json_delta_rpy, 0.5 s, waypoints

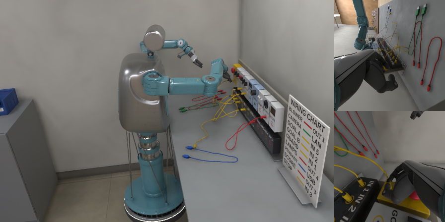R 595 132 180, 64 1 -77, -1 100 0, 2, tips 19 34 107, 19 58 108, 7 45 62. L 439 346 230, 67 1 -74, 0 100 0, 11, tips 18 -28 106, 17 -66 108, 7 -43 74. Base. Camera 78 -1735 921, 3 90 -44, 99 -8 -9

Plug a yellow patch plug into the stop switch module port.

{"right": {"position": {"x": 2.4, "y": -1.4, "z": 0.1}, "rotation": {"roll": 0.0, "pitch": 0.0, "yaw": -0.1}, "grip": 0.01, "thumb": {"thumb_x": 1.1, "thumb_y": 15.3, "thumb_z": -9.6}, "index": {"index_x": 3.0, "index_y": -13.8, "index_z": -8.4}, "middle": {"middle_x": 0.0, "middle_y": 0.4, "middle_z": -0.5}}, "left": {"position": {"x": 0.3, "y": -0.6, "z": 0.1}, "thumb": {"thumb_x": 0.1, "thumb_y": -0.1, "thumb_z": 0.0}, "index": {"index_x": -0.1, "index_y": 0.2, "index_z": 0.0}, "middle": {"middle_x": 0.0, "middle_y": -0.1, "middle_z": 0.2}}, "base": {"forward": -0.2, "left": -0.1, "turn_left": 0.0}}
